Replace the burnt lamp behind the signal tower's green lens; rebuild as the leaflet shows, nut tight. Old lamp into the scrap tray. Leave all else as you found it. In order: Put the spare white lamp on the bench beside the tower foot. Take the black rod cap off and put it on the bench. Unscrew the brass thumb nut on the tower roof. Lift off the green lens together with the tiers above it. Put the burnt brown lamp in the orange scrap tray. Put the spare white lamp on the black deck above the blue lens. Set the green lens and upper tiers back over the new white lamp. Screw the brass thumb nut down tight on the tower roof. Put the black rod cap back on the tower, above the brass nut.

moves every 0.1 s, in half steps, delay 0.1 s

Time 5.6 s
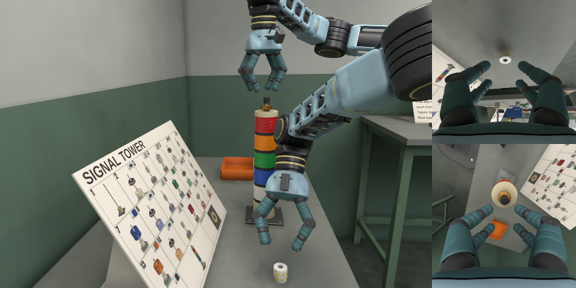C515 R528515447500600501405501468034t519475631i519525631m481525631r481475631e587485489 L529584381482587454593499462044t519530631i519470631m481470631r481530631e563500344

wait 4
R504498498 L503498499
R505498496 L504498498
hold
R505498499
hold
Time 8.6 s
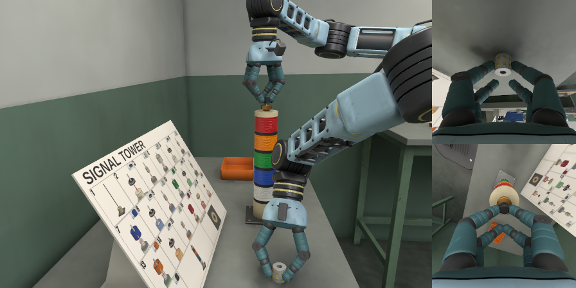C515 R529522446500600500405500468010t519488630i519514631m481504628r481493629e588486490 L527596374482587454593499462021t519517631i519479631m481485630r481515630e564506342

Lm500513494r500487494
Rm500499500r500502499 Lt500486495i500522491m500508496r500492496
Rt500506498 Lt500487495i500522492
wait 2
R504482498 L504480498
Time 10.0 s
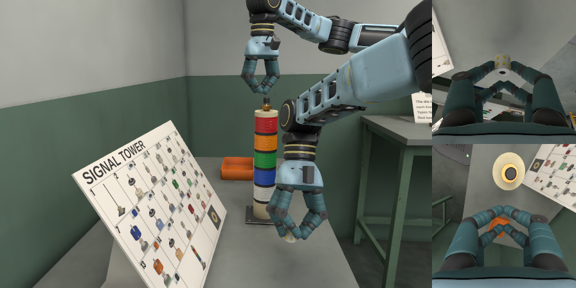C515 R528520461497600500404497473000t518491630i519506629m481506629r481492629e594484498 L537577380493594466596515523020t519516630i519480631m481494627r481506627e563496331

Rm500504502
R502500497i500504502
Rt500499500
hold
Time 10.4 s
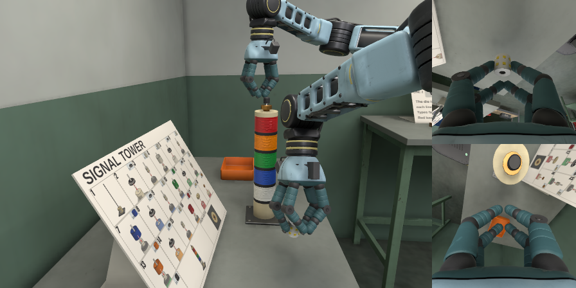C515 R528520461496600500404497473003t518490631i519509631m481509631r481490631e594484499 L537577380495594467595515527020t519516630i519480631m481494627r481506627e563496331

Rt500498500i500502500m500502500r500498500
Rt500487500i500513500m500514500r500487500 L509498505503490502500
Ri500513500r500487500 L515498514507476504500
L528498528514454508500
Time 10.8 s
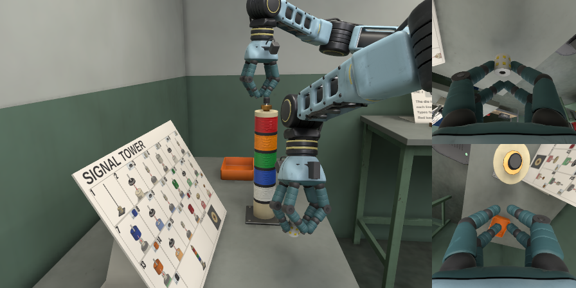C515 R528520461496600500404497473021t518481631i519518631m481518631r481482631e594484499 L538577381495595468594515532020t519516630i519480631m481494627r481506627e563496331

Rm500505500 L541498545522432510500
R504494486 L553498559526410511500
R505486468501500498500 L560498572529394510500
R505478445499500497500 L562498580531386507500
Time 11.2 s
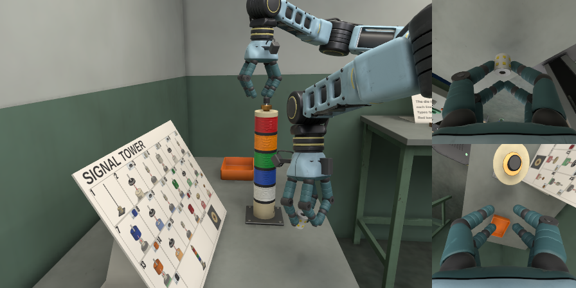C515 R528520459497600500404497473030t518477631i519523631m481523631r481477631e594484498 L546576391501598481567513573020t519516630i519480631m481494627r481506627e563499330

R506474427500500496500 L562498588530382504500
R508482428500500496500 L561498594531382499500
R506494439500500496500 L561500598531384495500
R506514462 L554502601533386491500
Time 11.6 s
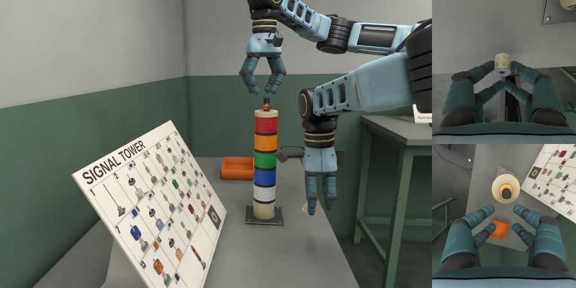C515 R529517448499600500404499473030t518477631i519523631m481523631r481477631e589482491 L557576407507600501505498600020t519516630i519480631m481494627r481506627e564504333

R504530481 L548506605533386487500
R503530495 L533514603532386482500
L518520599532386477500
L500530591531386472500
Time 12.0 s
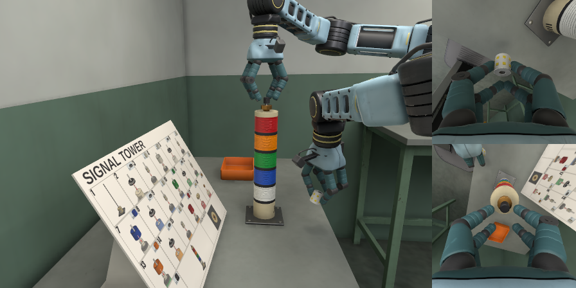C515 R529521446500600500404500473030t518477631i519523631m481523631r481477631e588484491 L563578425507597524441485579020t519516630i519480631m481494627r481506627e565511337

L484538586531388467500
L476544576527396465500
L471546564526408467500
L477548547521430473500
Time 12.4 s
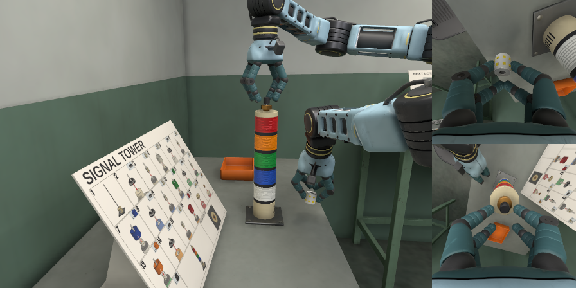C515 R529521446500600500404500473030t518477631i519523631m481523631r481477631e588484491 L559585439505590543404493527020t519516630i519480631m481494627r481506627e569521342

L483550529516452481500e520536517
L492548514509474489500e515524514
L497544505t500489496i500520492m500506497r500494497
L500532500502496501500t500495499i500509497m500503499r500497499
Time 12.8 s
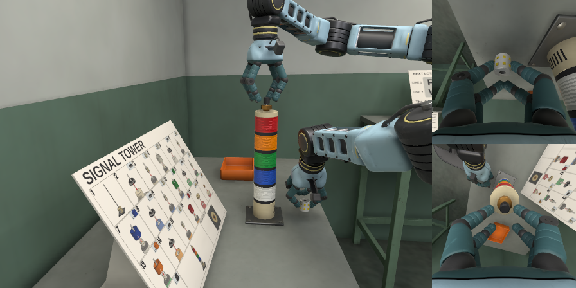C515 R529521446500600500404500473030t518477631i519523631m481523631r481477631e588484491 L557593444504587550400501506020t519516631i519480631m481494627r481506627e572526344

L501518498t500501500i500499500m500499500r500501500
Lt500502500i500497500m500497500r500503500
Lt500504500i500496500m500496500r500504500
Lt500512499i500489499m500485502r500515502
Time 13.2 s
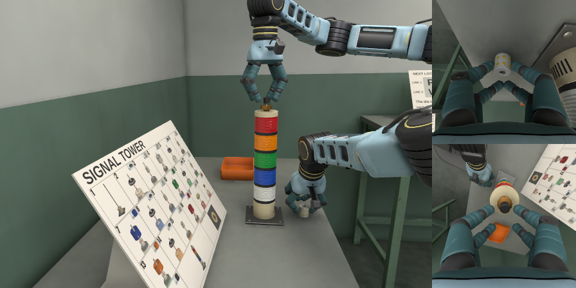C515 R529521446500600500404500473030t518477631i519523631m481523631r481477631e588484491 L557596444503587550400500505025t519519631i519477631m481491627r481509627e573527344

Lt500511500i500491500m500483503r500517503
Li500496500m500484503r500516503
Lm500490502r500510502
Lm500494502r500506502
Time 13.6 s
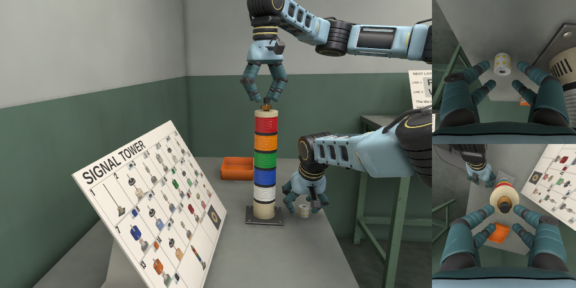C515 R529521446500600500404500473030t518477631i519523631m481523631r481477631e588484491 L557596444503587550400500505043t519529631i519470631m481475630r481525630e573527344

hold
hold
R502506497t500501500i500498500m500498500r500502500 Lm500499500r500501500
R500510496t500506498i500491497m500491497r500509497
R500510496t500505500i500495500m500495500r500505500
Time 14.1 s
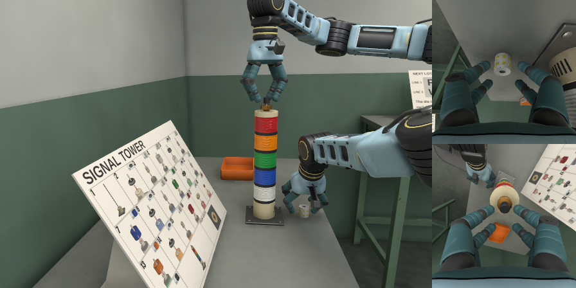C515 R529522446500600500404500473028t518478631i519522631m481522631r481478631e588485491 L557596444503587550400500505043t519529631i519471631m481471631r481529631e573527344

Rt500504500i500495500m500496500r500504500
Rt500503501i500497501m500498501r500502501
Rt500504501i500496501m500496501r500504501
Rt500504500i500496500m500496500r500504500
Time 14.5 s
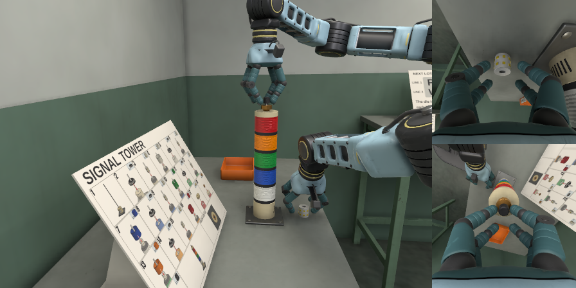C515 R529523445500600500404500473017t518483631i519516631m481517631r481483631e588485491 L557596444503587550400500505043t519529631i519471631m481471631r481529631e573527344

Rt500505500i500495500m500495500r500505500
Rt500503499i500496499m500497499r500503499
Rt500510496i500484493m500486494r500514494
Rt500518491i500473485m500476487r500524487
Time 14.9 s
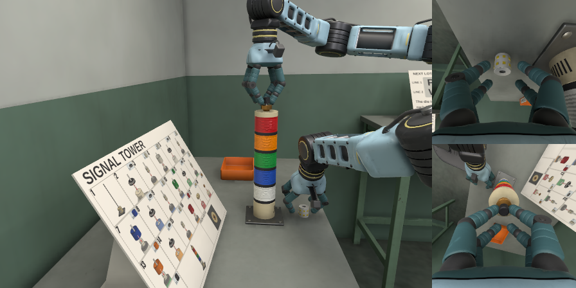C515 R529523445500600500404500473013t518486632i519514632m481512631r481488631e588485491 L557596444503587550400500505043t519529631i519471631m481471631r481529631e573527344

Rt500521489i500469481m500474484r500526484
Rm500479487r500521487
Ri500469482m500478487r500522487
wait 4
R502496497
R502492497
R502488497
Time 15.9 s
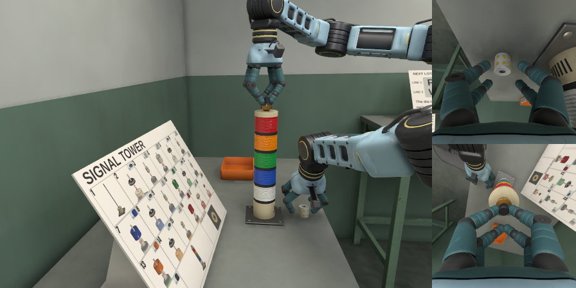C515 R529523446500600500404500473009t518488630i519513631m481505628r481495628e588485491 L557596444503587550400500505043t519529631i519471631m481471631r481529631e573527344

R502484497
R504482498
R504486498
R504488498
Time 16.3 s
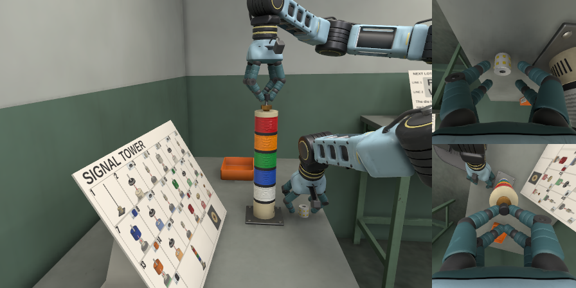C515 R529520445500600500404500473009t518488630i519513631m481505628r481495628e588484490 L557596444503587550400500505043t519529631i519471631m481471631r481529631e573527344

R501488498
hold
hold
hold
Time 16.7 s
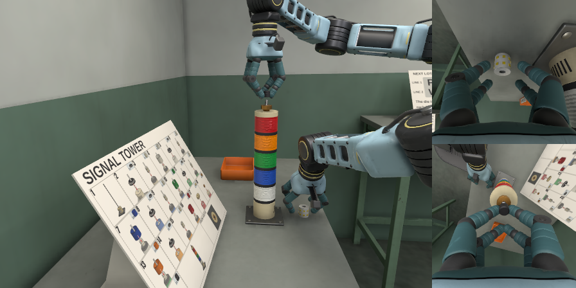C515 R529519445500600500404500473009t518488630i519513631m481505628r481495628e588483490 L557596444503587550400500505043t519529631i519471631m481471631r481529631e573527344

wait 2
R503486502t500517492i500472484m500481488r500519488
R502474508499502502500t500516493i500474486m500483490r500517490
R501466526497506505500t500515494i500476488m500485492r500515492e515486518
R499474546494508510500t500514494i500477488m500486492r500514492e521488531
